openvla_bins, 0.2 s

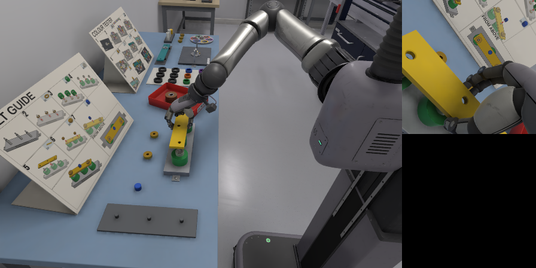R -66 -26 801, -3 77 64, -100 -6 3, 39, tips 13 14 104, 20 65 105, 6 65 105, -8 35 48. Base. Camera 1396, 3 -77 -64

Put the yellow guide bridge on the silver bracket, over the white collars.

128 128 128 128 128 128 75 128 128 128 128 128 128 128 128 128 128 128 128 128 128 128
